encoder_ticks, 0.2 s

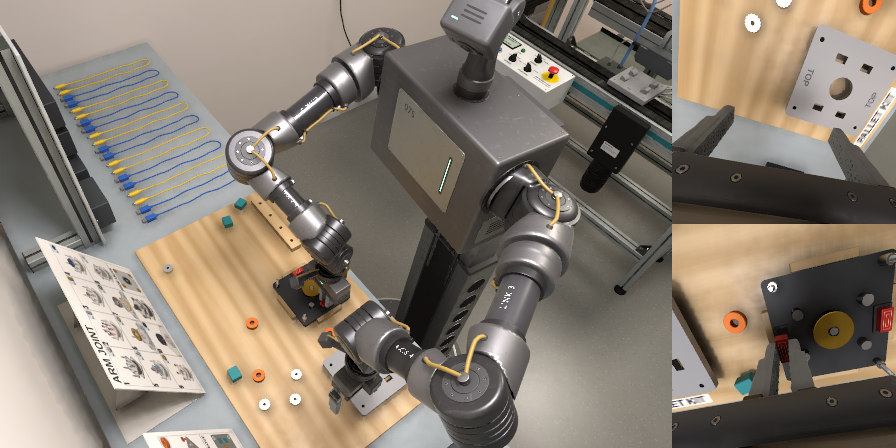R joints 77 -7 -117 105 -69 -18 13, 330 4 73, 0 -1 -100, 15 -99 1, 13. L joints 96 36 -124 123 -61 -12 96, 407 262 156, 0 0 -100, -97 -24 0, 110. Torso joints 905. Base. Camera 715 571 1250, -35 -51 -79, -87 49 7
2925,1972,721,3243,1260,1838,2194,13,3138,2461,636,3451,1352,1909,3142,110,905,0,0,2048

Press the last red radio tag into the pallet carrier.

2908,1970,712,3226,1270,1824,2181,0,3138,2463,636,3452,1352,1908,3141,110,905,0,0,2048
